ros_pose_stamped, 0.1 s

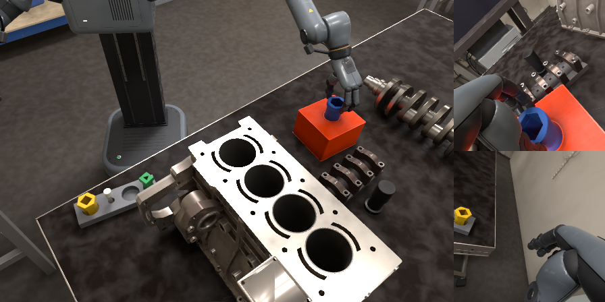R 542 -251 947, 0 0 -100, 100 0 0, 96, tips 17 -13 122, 29 106 123, 6 107 125, -18 107 121. L 477 704 867, 0 0 -100, -90 -43 0, 50, tips 17 -13 124, 27 -79 125, 6 -79 125, -14 -43 57. Camera 1214 274 1568, -63 8 -77, 10 100 3
right_pose: {position: {x: 0.5425, y: -0.2506, z: 0.9471}, orientation: {x: -0.707, y: -0.707, z: 0.000, w: 0.000}}
right_gripper: {position: 0.0960}
right_thumb: {thumb_x: 0.0168, thumb_y: -0.0127, thumb_z: 0.1219}
right_index: {index_x: 0.0291, index_y: 0.1060, index_z: 0.1235}
right_middle: {middle_x: 0.0056, middle_y: 0.1070, middle_z: 0.1246}
right_ring: {ring_x: -0.0180, ring_y: 0.1068, ring_z: 0.1211}
left_pose: {position: {x: 0.4768, y: 0.7041, z: 0.8665}, orientation: {x: -0.845, y: 0.535, z: 0.000, w: 0.001}}
left_gripper: {position: 0.0498}
left_thumb: {thumb_x: 0.0166, thumb_y: -0.0131, thumb_z: 0.1237}
left_index: {index_x: 0.0265, index_y: -0.0794, index_z: 0.1248}
left_middle: {middle_x: 0.0056, middle_y: -0.0794, middle_z: 0.1247}
left_ring: {ring_x: -0.0136, ring_y: -0.0431, ring_z: 0.0567}

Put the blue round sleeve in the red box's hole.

right_pose: {position: {x: 0.5425, y: -0.2508, z: 0.9471}, orientation: {x: -0.707, y: -0.707, z: 0.000, w: 0.000}}
left_pose: {position: {x: 0.4764, y: 0.7034, z: 0.8553}, orientation: {x: -0.845, y: 0.535, z: 0.000, w: 0.001}}
left_gripper: {position: 0.0352}
left_thumb: {thumb_x: 0.0199, thumb_y: -0.0401, thumb_z: 0.1187}
left_index: {index_x: 0.0256, index_y: -0.0640, index_z: 0.1226}
left_middle: {middle_x: 0.0056, middle_y: -0.0658, middle_z: 0.1216}
left_ring: {ring_x: -0.0135, ring_y: -0.0432, ring_z: 0.0567}
